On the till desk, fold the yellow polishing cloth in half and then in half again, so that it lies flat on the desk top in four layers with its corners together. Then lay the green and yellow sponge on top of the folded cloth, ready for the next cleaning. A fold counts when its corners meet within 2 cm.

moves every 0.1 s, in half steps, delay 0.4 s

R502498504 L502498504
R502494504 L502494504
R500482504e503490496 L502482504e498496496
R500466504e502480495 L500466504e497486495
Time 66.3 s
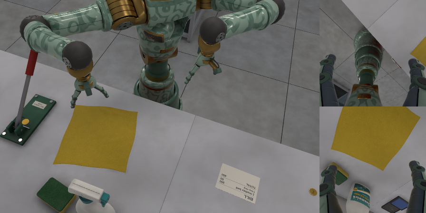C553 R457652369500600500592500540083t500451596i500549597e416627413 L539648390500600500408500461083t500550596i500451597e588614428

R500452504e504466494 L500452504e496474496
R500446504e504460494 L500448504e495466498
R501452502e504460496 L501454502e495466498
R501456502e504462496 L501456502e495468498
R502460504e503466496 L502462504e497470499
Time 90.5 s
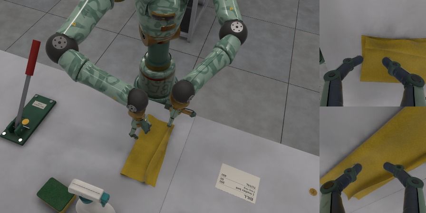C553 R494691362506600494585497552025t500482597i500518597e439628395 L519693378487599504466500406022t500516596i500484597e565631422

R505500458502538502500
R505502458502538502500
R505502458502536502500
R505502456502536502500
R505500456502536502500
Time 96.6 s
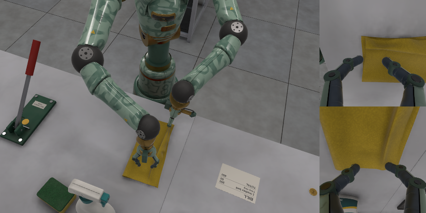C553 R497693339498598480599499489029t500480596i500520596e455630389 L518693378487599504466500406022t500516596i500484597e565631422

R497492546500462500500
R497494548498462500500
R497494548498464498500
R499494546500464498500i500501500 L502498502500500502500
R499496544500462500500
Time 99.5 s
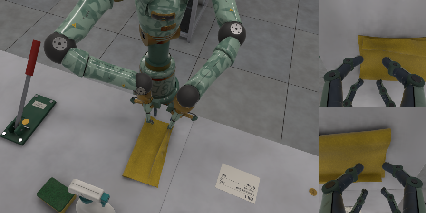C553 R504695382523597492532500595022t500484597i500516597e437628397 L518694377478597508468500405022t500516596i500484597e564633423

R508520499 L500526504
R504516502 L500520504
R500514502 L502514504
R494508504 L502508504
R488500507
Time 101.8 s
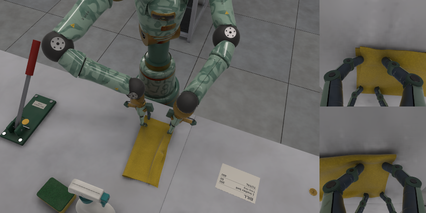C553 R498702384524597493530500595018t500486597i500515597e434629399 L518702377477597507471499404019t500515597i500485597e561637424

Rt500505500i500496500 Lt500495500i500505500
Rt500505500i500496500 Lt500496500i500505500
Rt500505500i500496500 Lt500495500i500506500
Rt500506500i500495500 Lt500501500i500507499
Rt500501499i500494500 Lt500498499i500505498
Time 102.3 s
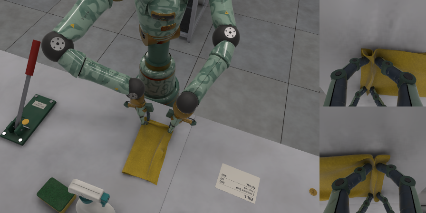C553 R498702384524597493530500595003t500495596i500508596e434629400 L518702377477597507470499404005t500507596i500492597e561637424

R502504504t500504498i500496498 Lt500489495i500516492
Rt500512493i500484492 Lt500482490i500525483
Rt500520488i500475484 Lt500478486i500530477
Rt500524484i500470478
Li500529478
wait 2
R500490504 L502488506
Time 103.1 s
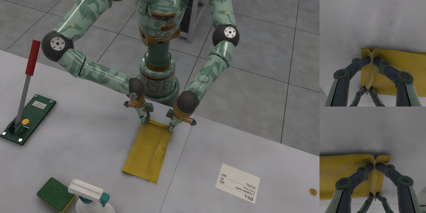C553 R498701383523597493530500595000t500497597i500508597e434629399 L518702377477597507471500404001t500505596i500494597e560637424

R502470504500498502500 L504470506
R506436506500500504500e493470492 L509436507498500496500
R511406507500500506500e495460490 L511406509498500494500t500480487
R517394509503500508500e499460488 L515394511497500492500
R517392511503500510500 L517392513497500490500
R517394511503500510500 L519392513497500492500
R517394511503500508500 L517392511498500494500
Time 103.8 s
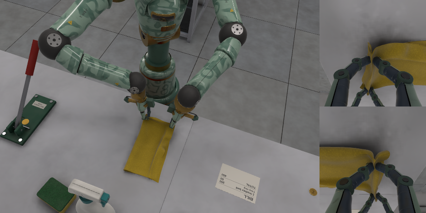C553 R499692384522597493530500595000t500497597i500508597e433626399 L519692377479598506470500404000t500505596i500494597e565634423

R515394511 L515394511500500494500
R511396511502500504500 L513396509500500496500
R507414510 L511412509
R505436508 L509434507
R502464506 L504464506
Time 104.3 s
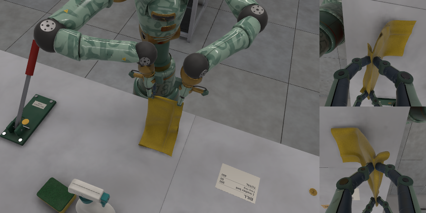C553 R503664386514599495530500596000t500497597i500508597e434616396 L524664379485599504471499404000t500505596i500494597e575618422

hold
R500498504
hold
hold
R495512484 L497512484498500500500
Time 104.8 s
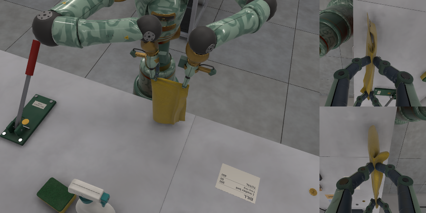C553 R504647387513599496529500596000t500497597i500508597e436609394 L525647381487599504471500404000t500505596i500494597e578607422

R490526465 L492526466494500502500
R485544449 L487546451486500503500
R482560439 L484560441476500506500
R480568437e498516502 L482566439472500508500
R478570437498500500500 L482566439468500508500
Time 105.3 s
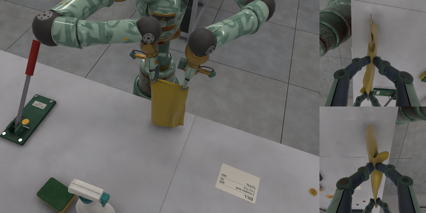C553 R504648385513599496529500596000t500497597i500508597e436609394 L525648378487599503471499404000t500505596i500494597e577608421

R478570435 L482568441466500508500
R480572435 L482568441466500508500
R480572437 L484568441468500508500
R478568439 L484566443468500508500
R481558449 L485556453472500508500
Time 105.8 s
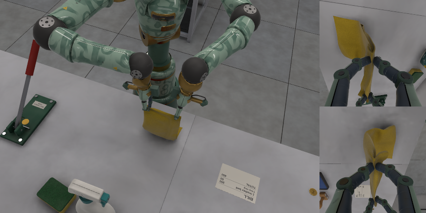C553 R499664368513599496529500596000t500497597i500508597e435614395 L519665362481596481471476407000t500505596i500494597e569616419

R485546461 L490542465478500505500
R493526478 L495522482486500503500
L500506496
L502498504
hold
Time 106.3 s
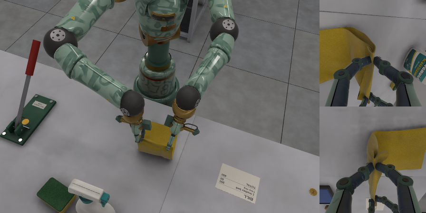C553 R494681352513599496529500596000t500497597i500508597e440620393 L515682346474586457473450417000t500505596i500494597e556628419

R500500506 L505496508500498500500
R505504516500498500500 L509500521506496500500
R510506529500494500500 L515504539514494499500
R515510539500492500500 L519510551522494497500
R515514545500492500500 L522514557528494496500
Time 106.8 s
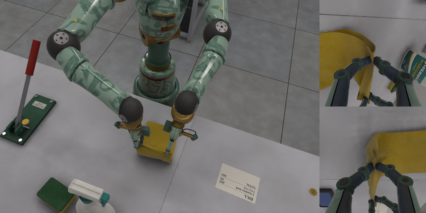C553 R493683350513599496529500596000t500497597i500508597e442622392 L514684344473584453474447419000t500505596i500494597e551630420

R513518543 L518516553530494494500
R511520539 L513516547530498494500
R511520539 L513518545530500492500
R511520543 L513520547530500492500
R511522551 L514522555530500492500
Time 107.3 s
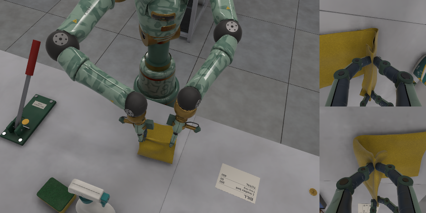C553 R496686359514599497524500597000t500497597i500508597e440623393 L518687354477592467477462410000t500505596i500494597e560630420

R512522557e500508502 L516522563528500494500
R514516553 L516516559522500495500
R511512541 L513510545516500495500
R506506524 L508506526510500497500
hold
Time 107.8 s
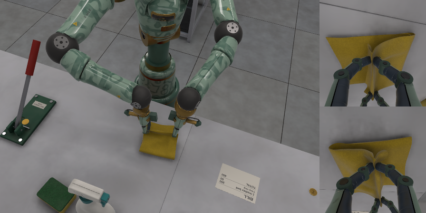C553 R499693370514599497524500597000t500497597i500508597e439626395 L521693367484598493476489403000t500505596i500494597e561632421

L502498504
hold
L502498504
R498504502 L503502508
R498508500 L503508510
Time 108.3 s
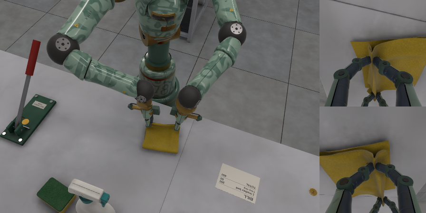C553 R501695377514599497524500597000t500497597i500508597e440627395 L523695375487599504476500403000t500505596i500494597e564633422

R498510498 L503510508
R498510498 L502510504
R498512496 L502510500
R500510496 L502510500
R500508498 L502510500
R498508500 L502508500
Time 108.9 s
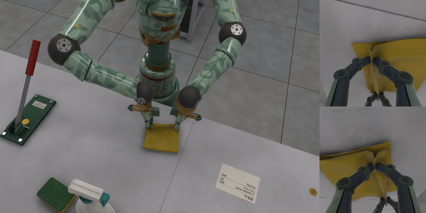C553 R501697376514599497524500597000t500497597i500508597e440628395 L523697376486599504476500403000t500505596i500494597e565634423

R498504500
hold
hold
hold
hold
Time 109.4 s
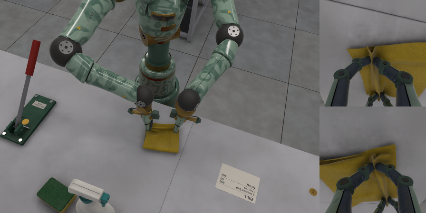C553 R501700376514599497524500597000t500497597i500508597e441629395 L523700375486599504476500403000t500505596i500494597e563636423

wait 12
Rt500522485i500471480 Li500528479
Rt500512491i500480488 L502502504t500489493i500519488
Rt500495498i500498497 L502502506t500504499i500500498
Rt500484499i500511500 L502502506t500514500i500487500
Rt500482500i500514500 L504500506t500516501i500485500
Rt500485500i500514501 L503498508t500513501i500485501
Rt500494500i500507500 Lt500505500i500493500
Rt500499500i500502500 L501498508i500498500
Rt500501500 Lt500499500
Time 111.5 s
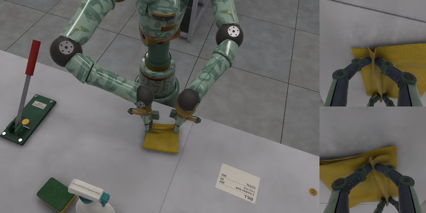C553 R501700375514599497524500597005t500492596i500508595e441629395 L523701376487599504476500403006t500509595i500493596e563636423

Rt500505499i500492498 L503498508
Rt500511497i500483495
Rt500515495i500478491
Rt500509498i500487496
Rt500491503i500513504
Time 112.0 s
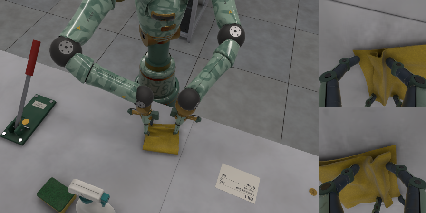C553 R500700375514599497524500597030t500479596i500520596e441629395 L524701377487599503476500403030t500521596i500480597e564636424

Rt500487504i500519506
Ri500518505
Rt500496500i500507501
Rt500497500i500504500
hold
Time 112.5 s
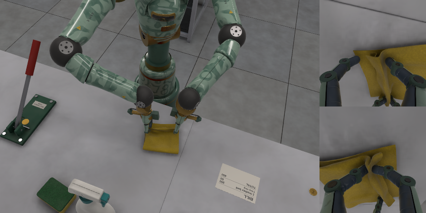C553 R501700375514599497524500597005t500490594i500505592e441629395 L524701377487599503476500403030t500520596i500480597e565636424

hold
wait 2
R502492500500494500500 L500488500500494500500
R502486498500486500500 L500480498500488500500
R500484494498482500500 L499478490500482500500
R497486490498480500500 L497484482498480500500
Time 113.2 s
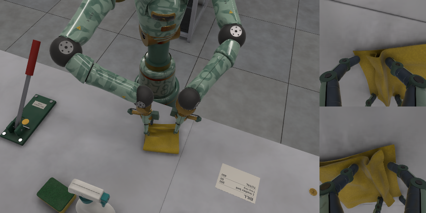C553 R501700375514599497524500597034t500477597i500522597e441629395 L524701377487599503476500403030t500520596i500480597e565636424

R497494488500486500500 L497494482498486500500
R497504492 L497502486
R500510496 L497510490
R500514496 L497514492
R500514498 L499516492
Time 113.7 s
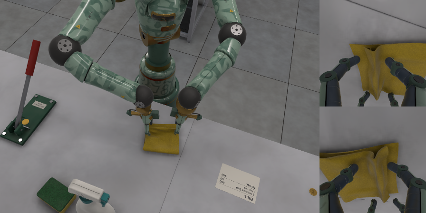C553 R500697373514599498512501599034t500477597i500523597e441628394 L523697374486599501488500401030t500520596i500480597e564634423

R500512500t500498500i500502500 L500514494t500502500i500498500
L500508500
R500500504t500498500 Lt500502500i500498500
Ri500502500 Lt500502500
Rt500497500i500504500 Lt500505500i500495501
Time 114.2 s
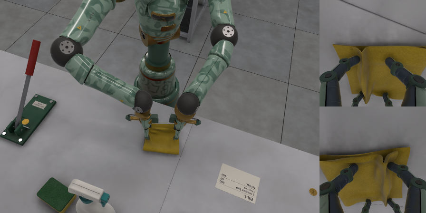C553 R500700371514599499510500600034t500477597i500523597e442629394 L522700370486599501490500401030t500520596i500480597e558636422

R500500504i500504500 L502500506t500505500
R500500506t500496500i500506500 L503500508t500508500i500491501
R503498508i500506500 L503500510t500507500i500490501
R503498508t500496500i500508500 L501500512t500508500i500487500
R501498508 L503500512t500506500i500488500
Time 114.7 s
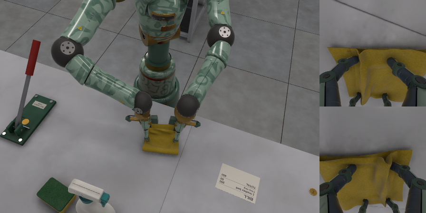C553 R500701371514599498510500600040t500474596i500525597e442629394 L522701370486599501490500401034t500523596i500479596e556636422

R500498506t500496500i500503500 L503500512t500503500i500487499
R500498506i500500501 L503500510500500500500t500500501i500489499
R502498506i500499500 L503500510t500499500
R500498506 L503500510i500495500
R500498506 L503498510t500498500i500501501
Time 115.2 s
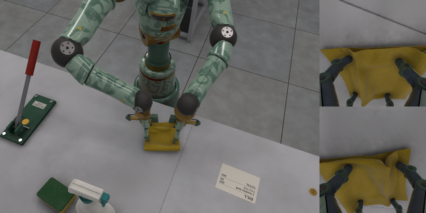C553 R500701372514599498510500600052t500470596i500533597e442629394 L522701371486599501490500401053t500533596i500469596e558636423

R500490506 L501492508t500490500i500516501
R502482504 L500482506t500482498i500529497
R502476502 L500474504t500478495i500535492
R500474502 L502474504t500509500i500493500
R500482504 L502482504i500482502
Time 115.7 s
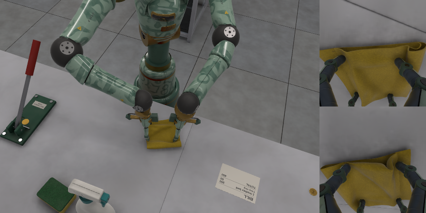C553 R500701373514599499510500599054t500468596i500532597e442629395 L523701373486599501490500401057t500531596i500463596e560636423

hold
hold
hold
R500496502502498498500t500506500i500494500 L503496508496508496500t500499500i500499500
R500496504501496492500t500512500i500488500 L503494516493516492500i500501500
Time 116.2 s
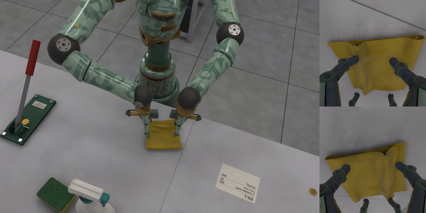C553 R500696373514599498510500599054t500467596i500532597e440627395 L523696373486599501490500401043t500529596i500475597e563634422

R500494504503496488500i500488500 L505492522489522491500i500501500
R500494504505494486500i500488500 L506490526487526489500
R502494504507494484500i500497500 L506490526485530487500
R500494504507494484500t500510498i500487497 L506490526485532485500
R500494506505494486500t500505500i500496500 L506492526487530485500
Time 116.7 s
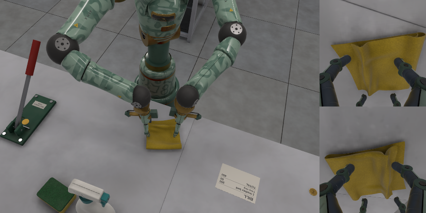C553 R500696374518598500508499600039t500475597i500525597e439627395 L523696375490599499482497402051t500531596i500469597e564633422

R500494506505494486500t500504500 L506492526487530487500
R502494504505494486500t500506498i500491497 L504492524485530487500
R504494504505496486500t500500501i500500501 L501492522485530487500
R504496506505496488500t500499501i500502501 L501496520487530487500
R504496504503496490500 L499498518487530485500e500484496
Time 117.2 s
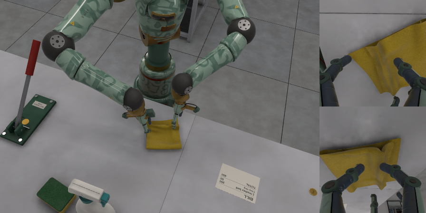C553 R500695374531595507502492600017t500485596i500513596e436627397 L524694380501599487455489411050t500531596i500470597e571630423

R508494503501496490500t500499500 L497498516485530485500
R508496505501498492500i500501500 L495500514485530487500
R511498507502498494500 L493502512485530487500
R512498507502498496500 L491504511485530487500
R512496507 L489506509487532487500
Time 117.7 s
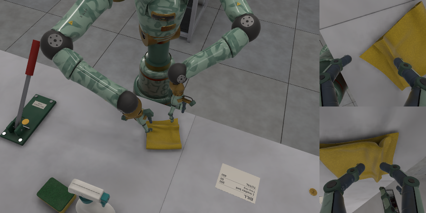C553 R501694375542590512497488599018t500485597i500514597e434627398 L525693385508596473431486429050t500531596i500470597e573626423

R514496507502500498500 L486506507487532487500
R516498507 L486508507485530485500
R516498507 L486508507485530485500
R514498507 L484508505485530487500
R514498507 L484508505485530487500
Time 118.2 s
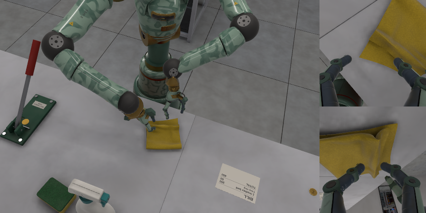C553 R504693376546588514495487599018t500485596i500514597e435628398 L522694387509591459412488454050t500531596i500470597e571625422

R516498507e513498489 L484510505485530487500
R518498507 L486510503487528487500
R523500509 L494516496491518493500
R527502510 L499520492
R523504511 L502520496e488508501
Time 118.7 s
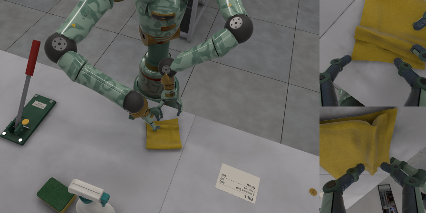C553 R508693377546587515495486599018t500485596i500514597e437629397 L518696387507583444402496481050t500531596i500470597e567626421

R517504509 L500514500e490506501
R509502507 L500508502
hold
hold
hold
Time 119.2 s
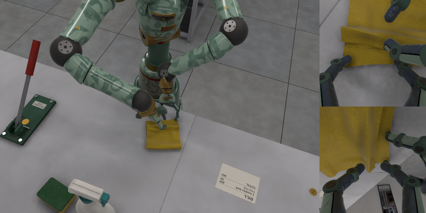C553 R514694378546587515495486599018t500485596i500514597e441629395 L516701386505580440400500492050t500531596i500470597e564628420

R500512502
R502526502
R502526502
R500518502
R500508504
hold
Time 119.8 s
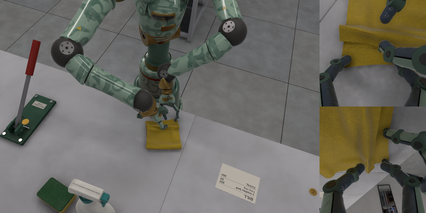C553 R514696379546587515495486599018t500485596i500514597e442630395 L516702386505579439400500492050t500531596i500469597e563629420

Li500501501
Rt500505500i500495500
hold
Rt500505500i500495500
Rt500505500i500495500
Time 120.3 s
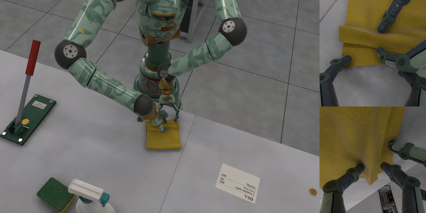C553 R514700379546587515495486599018t500485596i500514597e443633395 L516702386505579440400500492050t500531596i500469596e563629420

Rt500505500i500495500 Li500501500
Rt500505500i500495500
Rt500505500i500494500
Rt500506500i500494500
Rt500506499i500493499
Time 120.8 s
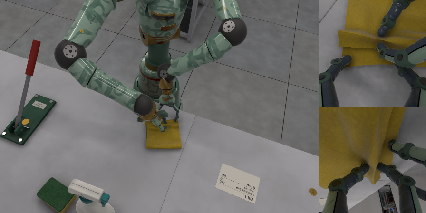C553 R514700379546587515495486599006t500492596i500508597e443633395 L516702386505579440400500492050t500531596i500470597e563629420

Rt500508499i500491499
Rt500508496i500488494
Rt500517490i500476485
R500500502t500524483i500467474
Rt500526483i500466473
Rt500525483
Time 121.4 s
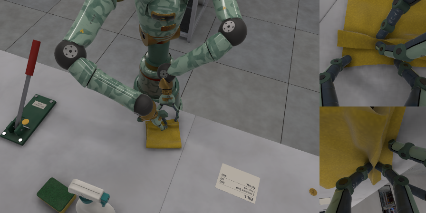C553 R514700379546587515495486599001t500495599i500507600e443633395 L516702386505579440400500492050t500531596i500470597e563629420

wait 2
R500492504506500502500
R500486506514500501500
R503484508518500501500
R503486510520498501500
R501486512520500501500
R501488514518500501500
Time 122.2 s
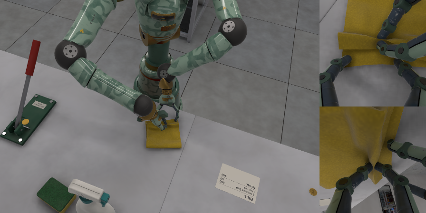C553 R514699379546587518495483598000t500496598i500506599e443633395 L516702386505579440400500492050t500531596i500470597e563629420

R499490514
R501494512 Li500502500
R501496508500500500500
hold
hold
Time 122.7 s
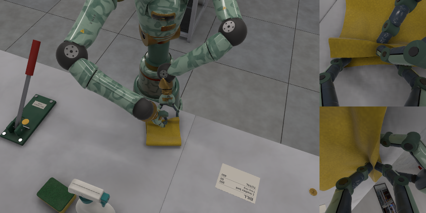C553 R514696381545583532494466594000t500496598i500506599e444633394 L516702386505579440400500492050t500531596i500470597e563629420

R500496504496494498500 Li500501500
R500492504494488496500
R500494504494490496500 L500496504
R502496504496494496500 L500490506t500499500
R502498504 L501488514
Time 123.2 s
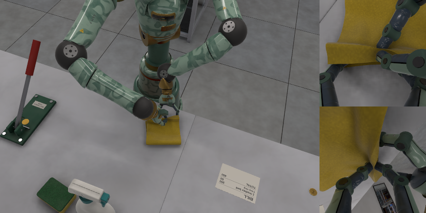C553 R514696382545583533494466594000t500496598i500506599e444632395 L516702386505579440400500492050t500531596i500470597e563629420

R500500504 L500490526t500499500i500499500
R500504504 L500488532t500501500i500499500
R500508506 L500486532t500501500
R500508506498500500500 L500480524
R500510506496500500500 L501478514
